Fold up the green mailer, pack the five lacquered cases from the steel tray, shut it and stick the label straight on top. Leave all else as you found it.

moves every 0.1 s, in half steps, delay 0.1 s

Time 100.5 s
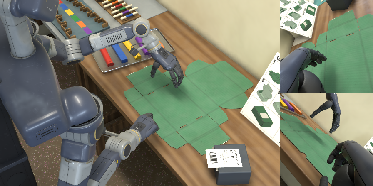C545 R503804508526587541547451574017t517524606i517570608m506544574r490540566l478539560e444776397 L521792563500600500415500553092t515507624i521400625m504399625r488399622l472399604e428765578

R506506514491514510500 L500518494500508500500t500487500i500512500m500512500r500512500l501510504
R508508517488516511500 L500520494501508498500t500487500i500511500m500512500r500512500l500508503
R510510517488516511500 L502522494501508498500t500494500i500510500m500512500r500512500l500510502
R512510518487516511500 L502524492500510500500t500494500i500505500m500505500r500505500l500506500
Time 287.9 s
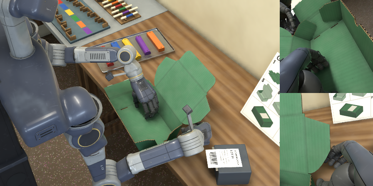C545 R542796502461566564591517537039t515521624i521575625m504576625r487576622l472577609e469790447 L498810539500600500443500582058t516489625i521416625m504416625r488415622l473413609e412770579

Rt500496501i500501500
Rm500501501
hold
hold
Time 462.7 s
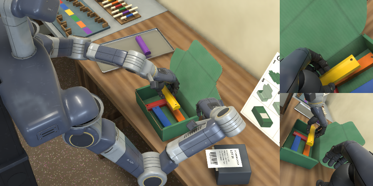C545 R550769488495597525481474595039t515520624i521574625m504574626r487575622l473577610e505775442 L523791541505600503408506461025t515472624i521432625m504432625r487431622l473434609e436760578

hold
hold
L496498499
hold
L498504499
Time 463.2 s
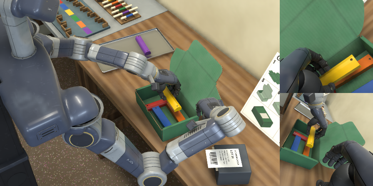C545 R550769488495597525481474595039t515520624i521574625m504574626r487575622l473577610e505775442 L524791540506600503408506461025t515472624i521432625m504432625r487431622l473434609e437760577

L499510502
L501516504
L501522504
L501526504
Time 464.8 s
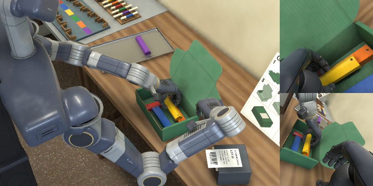C545 R550769488495597525481474595039t515520624i521574625m504574626r487575622l473577610e505775442 L526805541506600503408506461026t515472624i521432625m504432625r487431622l473434609e433764575

L496502499t500500499i500499500m500499500r500499500l500499500
Lt500501500i500499500m500498500r500498500l500498500
Lt500502500i500498500m500497500r500498500l500497500
Li500497500m500498500r500498500
hold
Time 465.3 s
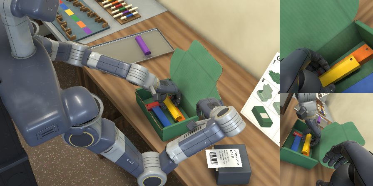C545 R550769488495597525481474595039t515520624i521574625m504574626r487575622l473577610e505775442 L526806541506600503408506461030t515475624i521430625m504429625r487429622l473432609e433765575

Lm500499500
hold
Lm500499500
Lm500498500
L498496499
L498486499
L498470499
L497452497i500501500m500501500l500498500
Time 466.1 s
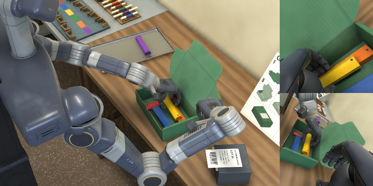C545 R550769488495597525481474595039t515520624i521574625m504574626r487575622l473577610e505775442 L526805541506600503408506461034t515476624i521427625m504427625r487428622l473430609e433764575

L493440496t500501500l500496500e515476513
L489444501t500502500r501500500
L484456512l499497500
L474470534
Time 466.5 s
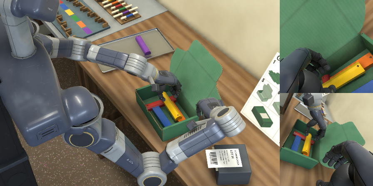C545 R550769488495597525481474595039t515520624i521574625m504574626r487575622l473577610e505775442 L525793541506600503408506461034t515477624i521428625m504428625r487428622l473427609e436760577

L460480553t500504500i500496500m500497500r500496500l499496500
L446488572e431502532
L440492581t500504501i500497500r500497500l500497500e418502533
L441494583t500502501e416502526
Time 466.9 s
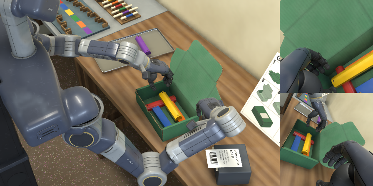C545 R550769488495597525481474595039t515520624i521574625m504574626r487575622l473577610e505775442 L515788554506600503408507461040t515480624i521425625m504425625r487424622l472423609e426760582

L445496578
L452498574499502502500
L457500571
L461500572e442492507
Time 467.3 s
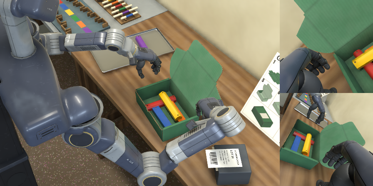C545 R550769488495597525481474595039t515520624i521574625m504574626r487575622l473577610e505775442 L505788571505600502408506462042t515482625i521425625m504425625r488424622l472422609e408761587

L464502575e446490508
L468502576e455490506
L471504575e462490504
L475504574
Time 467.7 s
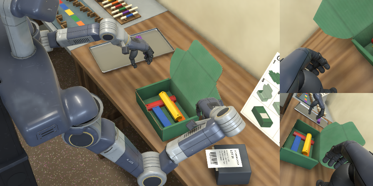C545 R550769488495597525481474595039t515520624i521574625m504574626r487575622l473577610e505775442 L498789588505600502408506462042t515482625i521425625m504425625r488424622l472422609e396760588

L479506573
L487506575
L495506577
L501508579
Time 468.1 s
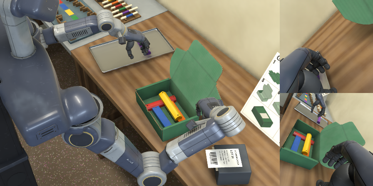C545 R550769488495597525481474595039t515520624i521574625m504574626r487575622l473577610e505775442 L495790603505600502408505462042t515482625i521425625m504425625r488424622l472422609e391758589

L506510581e516478517
L509512579500502500500
L509512577
L510514576500502500500
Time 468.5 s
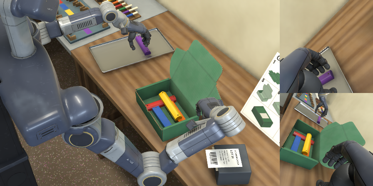C545 R550769488495597525481474595039t515520624i521574625m504574626r487575622l473577610e505775442 L496793623505600502407505463042t515482625i521425625m504425625r488424622l472422609e394754592

L508516573
L508516567502502501500
L507516558502504501500
L506512543
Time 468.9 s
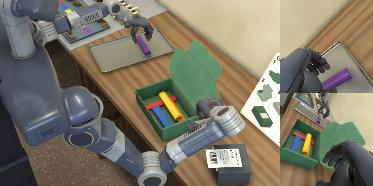C545 R550769488495597525481474595039t515520624i521574625m504574626r487575622l473577610e505775442 L499796637504600501407504464042t515482625i521425625m504425625r488424622l472422609e401751594

L504508530500500500500
L502502515
hold
L498498499502500501500
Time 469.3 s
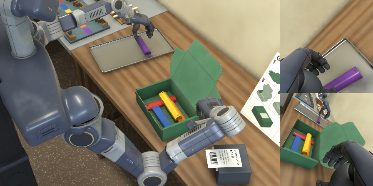C545 R550769488495597525481474595039t515520624i521574625m504574626r487575622l473577610e505775442 L500798644504600501406504465042t515482625i521425625m504425625r488424622l472422609e407749595

hold
L499500498
L499504498
L497510497
